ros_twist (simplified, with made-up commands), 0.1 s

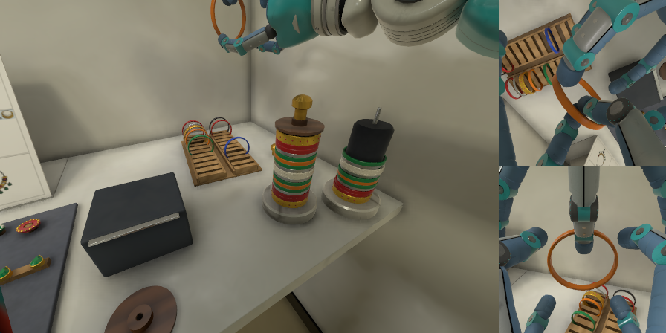R 440 262 1107, 15 99 1, 70 -10 -71, 79, tips 0 -46 123, 46 0 123, 0 46 123, -46 0 123. L 445 286 1131, 0 0 -100, -16 -99 0, 0, tips 0 4 123, 79 0 120, 0 -4 123, -79 0 120. Base. Head 34 31. Camera 151 51 1065, 70 48 -52, 56 -83 0

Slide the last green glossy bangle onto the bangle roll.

right_twist: {linear: {x: 0.005, y: 0.055, z: 0.003}, angular: {x: 0.03, y: -0.03, z: 0.00}}
right_gripper: {position: 0.079}
right_thumb: {thumb_x: 0.000, thumb_y: 0.000, thumb_z: 0.000}
right_index: {index_x: 0.000, index_y: 0.000, index_z: 0.000}
right_middle: {middle_x: 0.000, middle_y: 0.000, middle_z: 0.000}
right_ring: {ring_x: 0.000, ring_y: 0.000, ring_z: 0.000}
left_twist: {linear: {x: 0.000, y: 0.000, z: 0.000}, angular: {x: 0.00, y: 0.00, z: 0.00}}
left_gripper: {position: 0.000}
left_thumb: {thumb_x: 0.000, thumb_y: 0.000, thumb_z: 0.000}
left_index: {index_x: 0.000, index_y: 0.000, index_z: 0.000}
left_middle: {middle_x: 0.000, middle_y: 0.000, middle_z: 0.000}
left_ring: {ring_x: 0.000, ring_y: 0.000, ring_z: 0.000}
cmd_vel: {linear: {x: 0.000, y: 0.000}, angular: {z: 0.00}}
head: {pan: 0.00, tilt: 0.00}
